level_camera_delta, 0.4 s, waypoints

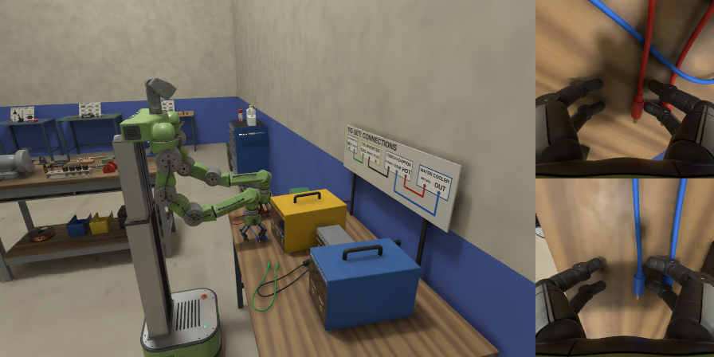R -98 868 1405, 0 100 0, 96 0 28, 58, tips 18 -37 138, 18 37 138, -18 37 138, -18 -36 137. L -37 868 1686, 0 100 0, -70 0 72, 57, tips 18 37 137, 18 -36 137, -18 -36 137, -18 36 137. Base. Camera 877, -1 35 94, 100 2 0

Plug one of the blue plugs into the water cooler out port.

R500508500500500500489t500504495i500492493m500492493r500508493 L500508500500500500490t500497495i500507494m500508494r500493494 B500499500
